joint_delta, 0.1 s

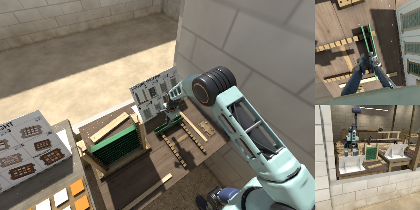R joints 0 66 -9 83 16 32 73, 583 -61 108, 0 0 -100, 100 0 0, 12. Torso joints 455. Base. Camera 225 285 948, 50 -34 -79, -55 -83 1

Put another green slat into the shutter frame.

R506524499471501508500500 B500500500
